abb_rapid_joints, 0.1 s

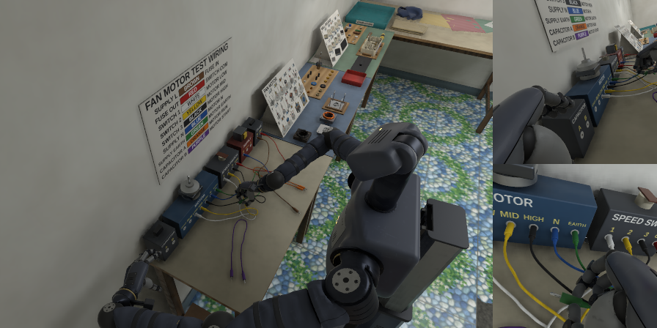R joints 47 55 -78 116 -163 64 -70, 518 -205 55, 18 32 -93, 88 -48 0, 1, tips 17 35 106, 19 56 108, 7 45 63, -10 43 56, -22 42 51. L joints 64 31 -56 28 132 -85 -75, 638 240 152, -16 -58 -80, -44 76 -47, 96, tips 15 12 123, 21 -106 124, 4 -106 125, -13 -107 122, -28 -104 102. Torso joints 734. Camera 188 613 1166, 25 -67 -70, -93 -37 1
T_ROB_R: MoveAbsJ [47.1,55.4,-77.7,115.7,-163.5,64.3,-69.7], vmax, fine, tool0;
T_ROB_R: g_MoveTo 0.9;
T_ROB_R: Set_thumb [17.3,34.5,105.9];
T_ROB_R: Set_index [18.5,56.2,107.8];
T_ROB_R: Set_middle [6.7,44.7,63.2];
T_ROB_R: Set_ring [-9.8,42.6,56.1];
T_ROB_R: Set_little [-21.8,41.5,51.2];
T_ROB_L: MoveAbsJ [64.2,31.1,-55.6,28.1,131.7,-85.0,-75.1], vmax, fine, tool0;
T_ROB_L: g_MoveTo 96.0;
T_ROB_L: Set_thumb [15.0,12.0,123.1];
T_ROB_L: Set_index [21.1,-105.7,124.2];
T_ROB_L: Set_middle [4.0,-106.2,125.3];
T_ROB_L: Set_ring [-12.5,-106.9,121.5];
T_ROB_L: Set_little [-28.1,-104.4,102.2];
Set_torso [733.8];

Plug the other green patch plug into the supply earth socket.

T_ROB_R: MoveAbsJ [52.3,57.0,-83.3,117.7,-163.5,69.0,-59.8], vmax, fine, tool0;
T_ROB_R: g_MoveTo 0.0;
T_ROB_R: Set_thumb [18.3,38.8,103.8];
T_ROB_R: Set_index [20.2,51.1,104.9];
T_ROB_R: Set_ring [-9.9,42.8,55.8];
T_ROB_R: Set_little [-21.1,40.7,51.8];
T_ROB_L: MoveAbsJ [64.3,31.5,-55.6,28.8,131.7,-84.9,-74.6], vmax, fine, tool0;
Set_torso [731.0];
